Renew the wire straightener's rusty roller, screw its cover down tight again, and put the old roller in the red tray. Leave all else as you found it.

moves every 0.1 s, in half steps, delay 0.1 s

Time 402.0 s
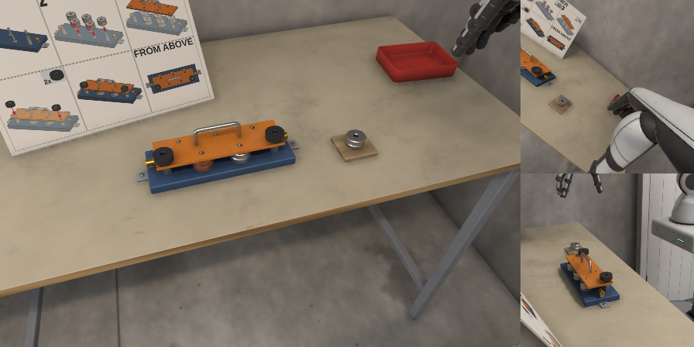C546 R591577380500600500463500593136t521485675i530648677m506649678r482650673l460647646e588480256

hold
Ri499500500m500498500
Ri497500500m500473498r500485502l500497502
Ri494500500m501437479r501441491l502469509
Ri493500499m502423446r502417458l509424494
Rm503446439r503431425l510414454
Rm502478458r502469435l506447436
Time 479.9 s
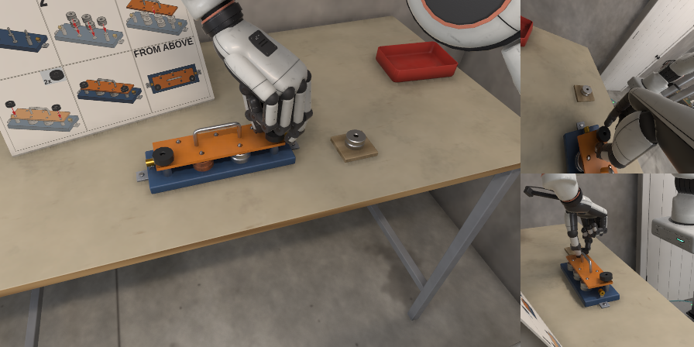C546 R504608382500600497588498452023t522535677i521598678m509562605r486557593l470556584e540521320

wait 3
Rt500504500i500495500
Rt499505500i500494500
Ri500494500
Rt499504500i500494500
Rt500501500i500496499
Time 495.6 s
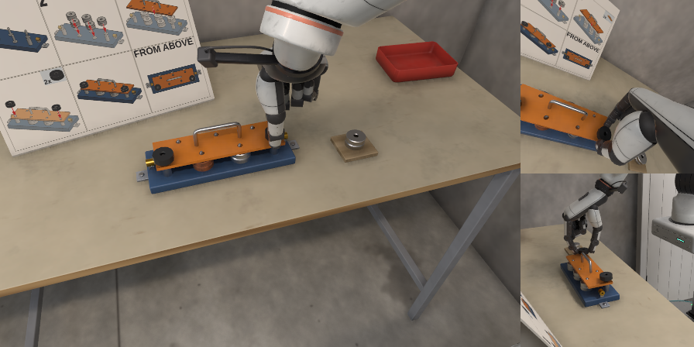C546 R504608381500600498496502600016t522541677i521592678m509564589r485561579l469559573e568486287

R502498500
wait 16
Rt500506499i501494499
Rt500501500i500499500
Rt500499500i500501500
Rt500498500i500501500
Rt500498500i500502500
Rt500498500i500503500
Rt500497500i500503500
Rm500498507r500498506l501497504
Rm500499508r500498505l500498504
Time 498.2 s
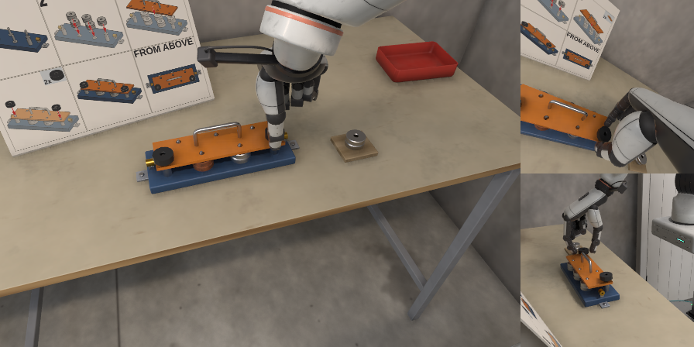C546 R504608381500600498496502600023t522536677i521597678m509564589r485561579l469559573e568486287

Rm500499512r500498510l501498508
Rl501499506
Rm500500507r500500505l501500504
Rr500500503l500500502
Rm500500503r500500503l500500502
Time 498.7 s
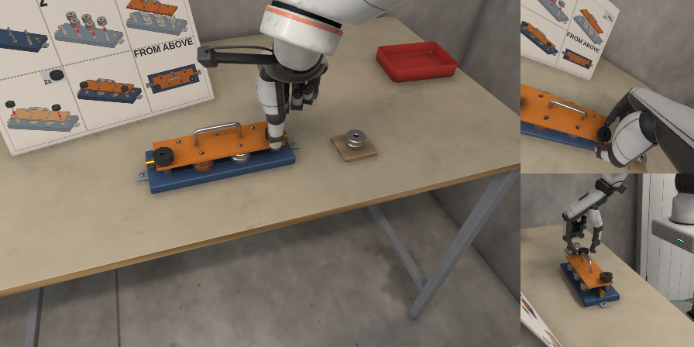C546 R504608381500600498496502600023t522535677i521598678m509562603r486558590l469556582e568486287

Rm500500502
Rr500499502l501500502
R502498500500506500500l501499501
R502498500500520500500
R502498500500532500500
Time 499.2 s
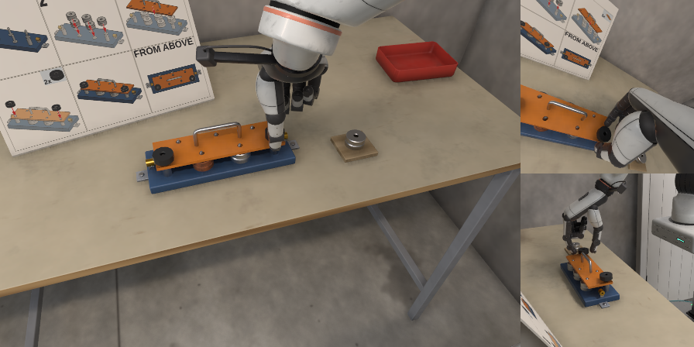C546 R504608381500600498500502600023t522535677i521598678m509561605r486557594l470556584e568486287

R501498498500536498500
R501500498500536498500
R500500500500534498500
R502500500500536498500
R502498500500536498500
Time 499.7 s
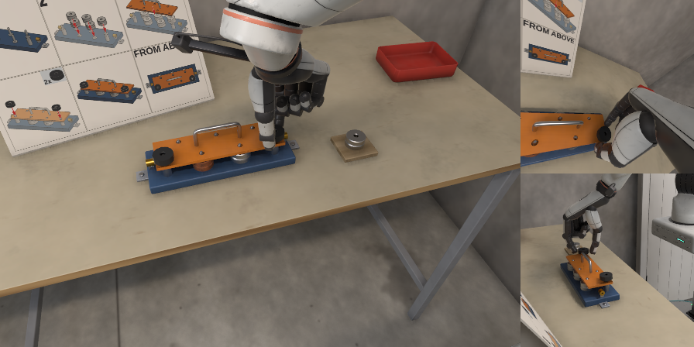C546 R504608382500600497533503594023t522535677i521598678m509561605r486557594l470555584e563488290

R502498500500536498500
R502500500500536498500
R502500500500536498500
R502500500500536498500
R502498500500536498500
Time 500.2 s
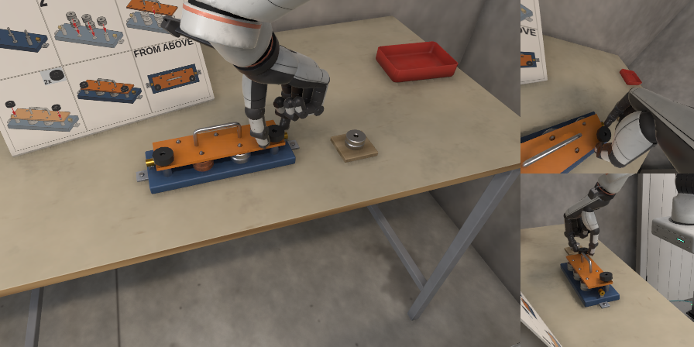C546 R504608382500600498564502577023t522535677i521598678m509561605r486557594l470555584e556492294

R502498500500536498500
R502498500498536499500
R502500500498538499500
R502500500500538498500
R502500500500536498500
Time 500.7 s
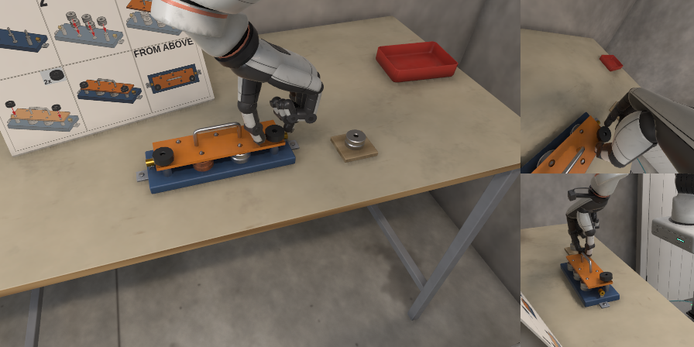C546 R504608382500600497587501550023t522535677i521598678m509561605r486557594l470555584e549499300

R502498500500538500500
R504498499498538500500
R504500499498540499500
R504500499500540498500
R502500500500538500500
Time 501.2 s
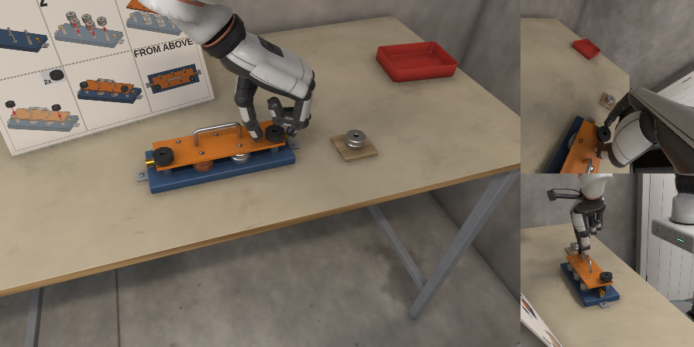C546 R504608382500600497599500514023t522535677i521598678m509561605r486557594l470555584e543506307

R502498500498538500500
R504498501498540499500
R504500501500542498500
R504500499500544500500
R504500499498544500500
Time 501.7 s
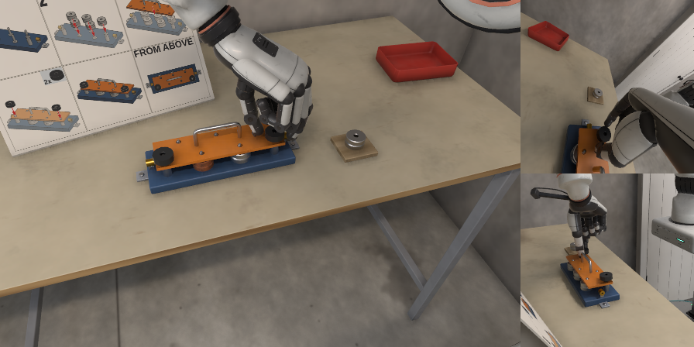C546 R504608382500600497597499475023t522535677i521598678m509561605r486557594l470555584e540515314

R504498501498540500500
R502500501500524500500
hold
hold
hold
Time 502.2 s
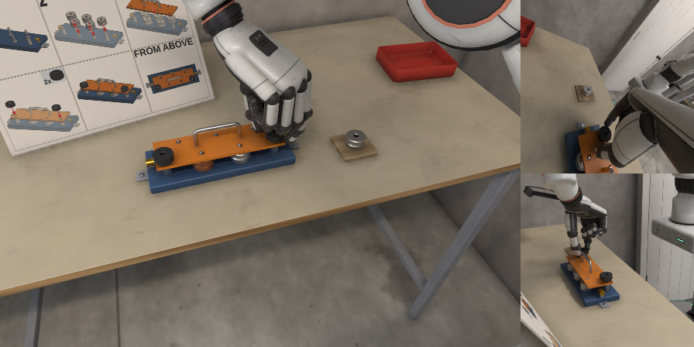C546 R504608383500600497588499453023t522535677i521598678m509561605r486557594l470555584e540521320

hold
R501498498
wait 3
Rt500506500i500494500
hold
Rt499506500i500493500
Rt500501499i500498499
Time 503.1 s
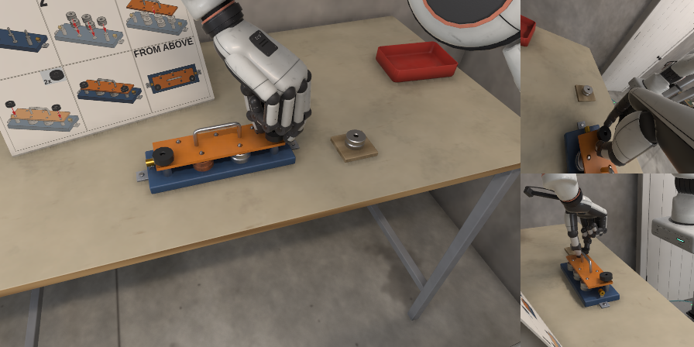C546 R504608383500600497588499453017t522539677i522594679m509561605r486557594l470555584e540521320

Rt500504498i501494498m500500499r500500499
Rt500508498i501491498m500500496r500500496l501501497
Rt500511498i501489498l501501496
Ri501489497m500500495r500500496
Rm500500495r500500496l501501496
Rr500500496
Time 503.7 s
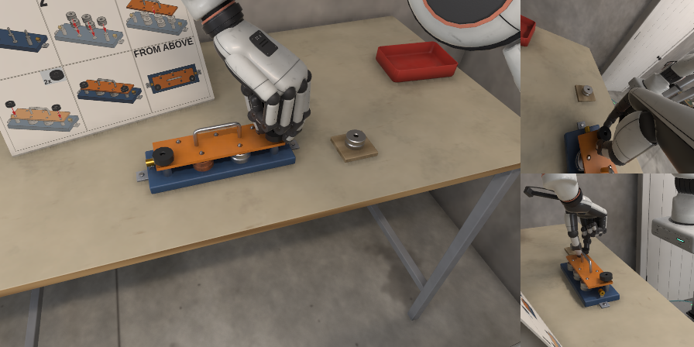C546 R504608383500600497588499453015t522541677i522592678m509562601r486557590l470556581e540521320

Rm500500496r500501496l500501497
Rm500500496r500501496l500501497
hold
Rm500500496r500501496l500501497
hold
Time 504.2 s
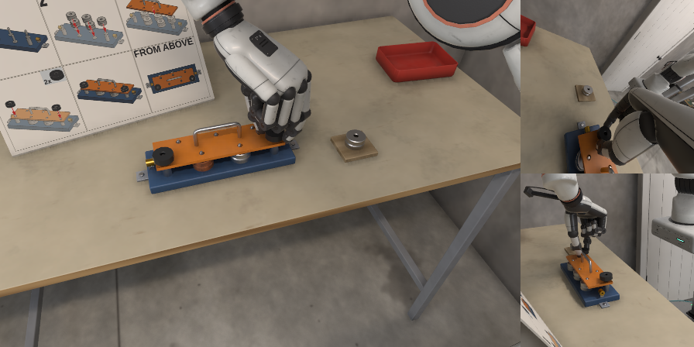C546 R504608383500600497588499453015t522541677i521592678m509562594r486558584l470558576e540521320

Rm500501497r500501497l500501497
Rm500502498r499502498
hold
hold
R504498499500490500500m500500499r500502499
R504498499500472502500
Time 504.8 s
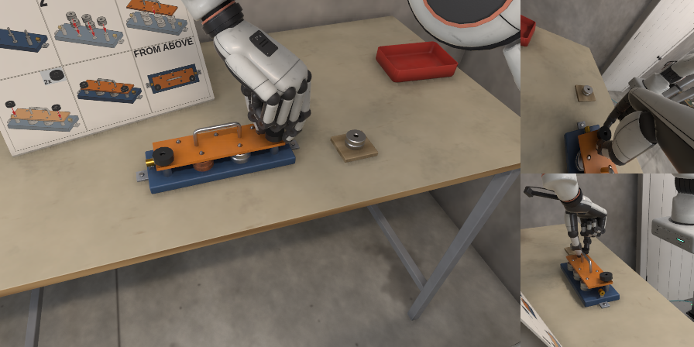C546 R504608383500600497588499453016t522541677i521592678m510564590r486560580l469559572e540520320

R502496500500460502500
R501496498500458500500
R501498498500456500500
R502496500500456502500
R502496500500458502500
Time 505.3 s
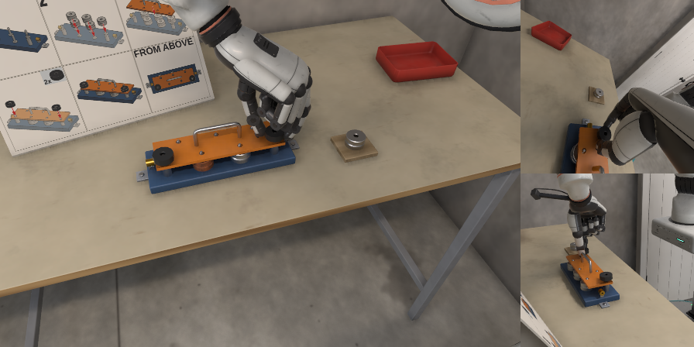C546 R504608382500600496599500486016t522541677i521592678m510564589r486561579l469559572e541514313

R501496498502460500500
R501496498502460500500
R501494498502460501500
R504494499502462501500
R504496499500462502500
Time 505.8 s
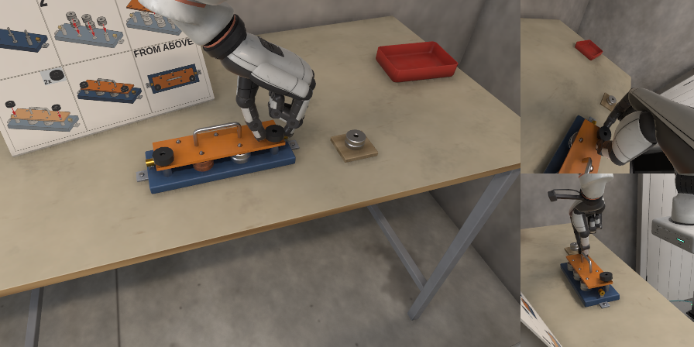C546 R504608382500600497597501525016t522541677i521592678m510564589r486561579l469559572e544505306

R502496500500462502500
R501494498502462501500
R501494498502464501500
R504496499500462502500
R504496499500462502500
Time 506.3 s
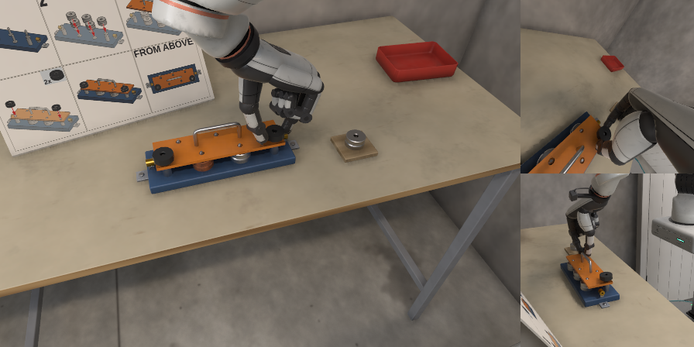C546 R504608382500600497582502557016t522541677i521592678m510564589r486561579l469559572e550498299

R503494497500464502500
R501496498502464501500
R502496500502462501500
R504494499500464502500
R504496499500464502500
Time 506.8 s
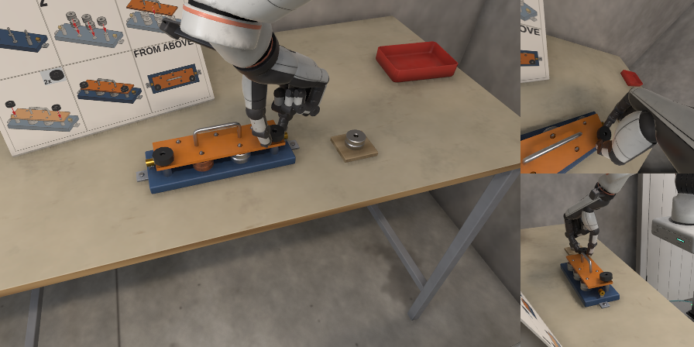C546 R504608382501600497556502583016t522541677i521592678m510564589r486561579l469559572e556492293

R504496499500464502500
R504494499500464502500
R504494499500466502500
R504494499501466504500
R504496499501466504500
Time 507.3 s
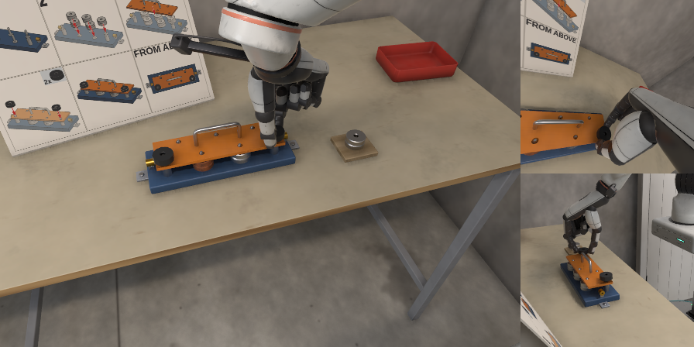C546 R504608381501600497525502597016t522541677i521592678m510564589r486561579l469559572e563488289

R504496499500464502500
R504494499500466502500
R504496501500480502500
hold
hold
